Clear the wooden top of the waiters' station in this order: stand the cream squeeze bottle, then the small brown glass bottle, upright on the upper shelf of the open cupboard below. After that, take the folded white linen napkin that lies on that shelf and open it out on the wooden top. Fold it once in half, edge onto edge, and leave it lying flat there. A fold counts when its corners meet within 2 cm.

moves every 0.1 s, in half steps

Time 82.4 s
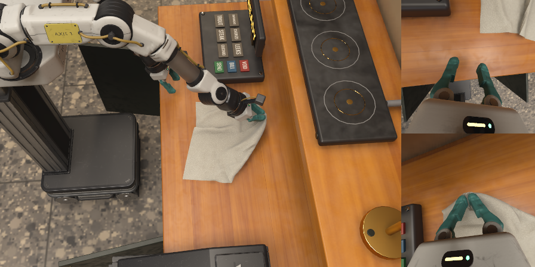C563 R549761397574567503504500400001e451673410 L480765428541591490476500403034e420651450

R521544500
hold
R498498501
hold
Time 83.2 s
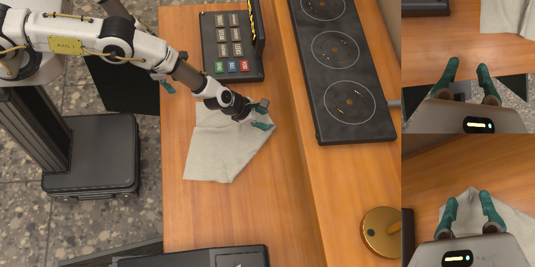C563 R551765397574567502503499400040e451682406 L480765428541591490476500403034e420651450

R477460494
R460426485500500500494e498404528
R445416475501502502500e492394523
R434432467500502506500e484406511
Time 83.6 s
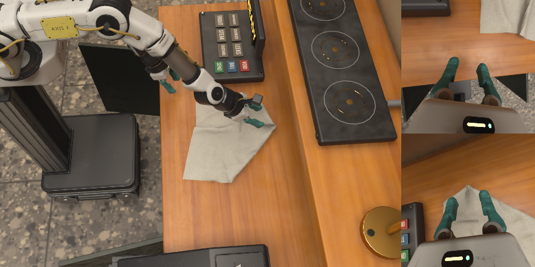C563 R545754394574567502503500400040e451666411 L480765428541591490476500403034e420651450

R420460461500502513500
R410482457501502518500
R403496453500502523500
R399498453500502523500
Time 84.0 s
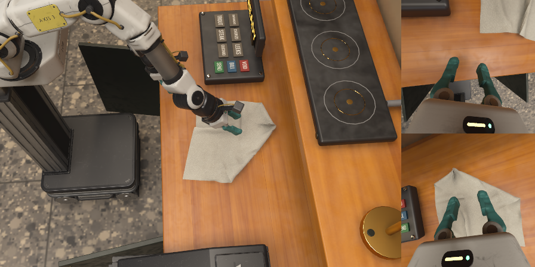C563 R526749383565576501501500400034e447651408 L480765428541591490476500403034e420651450

R397500453500502523500
R397502453500502523500
R396502451500502523500e481466477
R396502451499502523500
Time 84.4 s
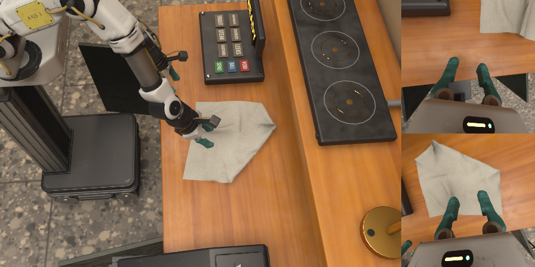C563 R508749374555583500500500400034e442643403 L480765428541591490476500403034e420651450

R396502451499504523500
R404500457500504523500
R435500471
R472500489
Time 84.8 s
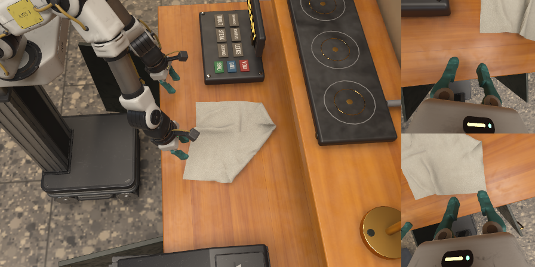C563 R490749365543590499498500400034e438637400 L480765428541591490476500403034e420651450

hold
hold
R497498503
hold
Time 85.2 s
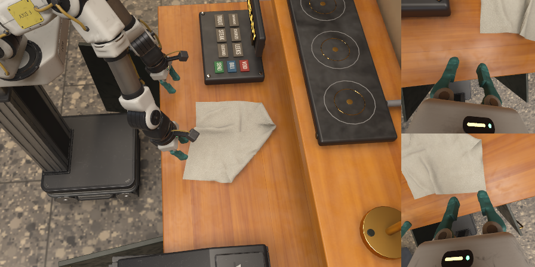C563 R490750365543590499498500400034e438638399 L480765428541591490476500403034e420651450

hold
R503522495501504502496 L522504483500492500496
R507546488501508502500 L548508465500482500500
R508558483500512500500 L564512454500478500500
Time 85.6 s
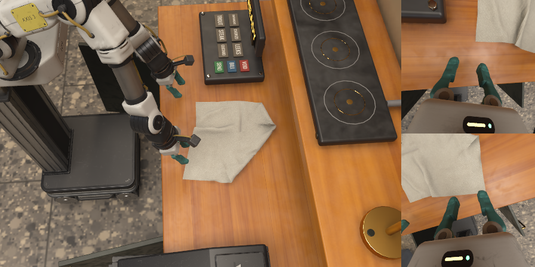C563 R491754364542591498495500400034e441642398 L485766425541591492481500402034e421656449

R508558483500512500500 L566512454500478500500
R508556485500512500500e526556495 L562512457499478498500
R507554488498512501500 L557512460499480498500
R510552493498508501500 L546522472499486498500
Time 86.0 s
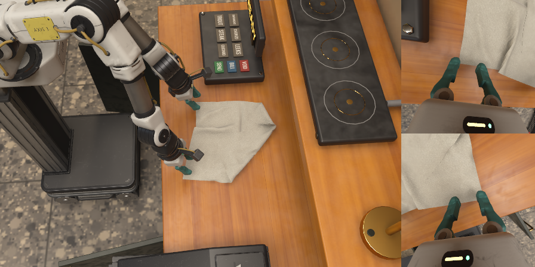C563 R493768360541591494486500401030e446652396 L500769415542591500498501400030e425671448

R514546498500504500500 L533530486
R509528502 L518522497
R501508502499502498500 L506508500
hold
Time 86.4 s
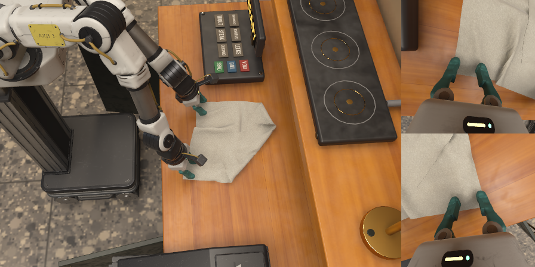C563 R495773360541591494484500401030e448659395 L503773413542591500499501400030e427682451

hold
hold
hold
R499506502 L497506503
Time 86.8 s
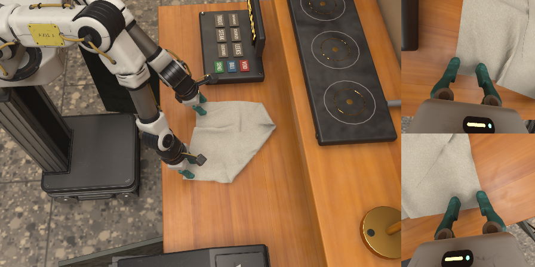C563 R495773360541591493484500401030e448659395 L503773413542591500499500400030e427683451

R499514502 L497512503
R498514501 L497512503
R498510501500500500491 L498508501499498498492
R497508505 L498506499
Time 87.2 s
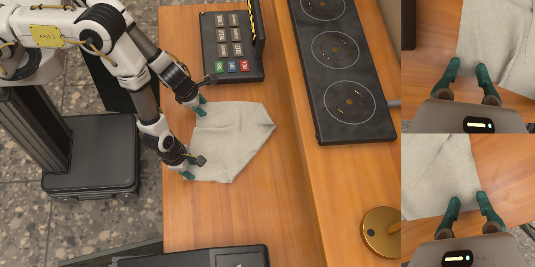C563 R495775360542591493484500401030e448661395 L503775413543590500499500400030e427685451

R498508509501500502490 L498506494499500498490
R500508513 L497506490500500500500
R500506515500500500490 L497506490501500502490
R501506516500500500490 L497506490501500502490
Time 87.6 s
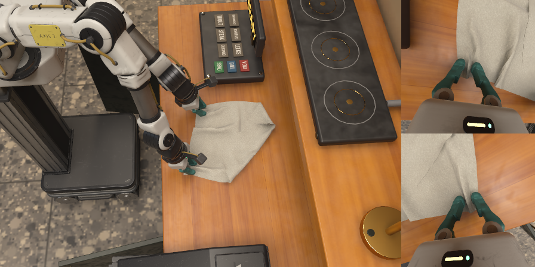C563 R495776362542591493484500401010e448661396 L503776411543590500500500400009e426688451

R501506516501500502493 L497504490500500500494
R500504515501498502495 L498504492500500500495
hold
R497504505500500500500
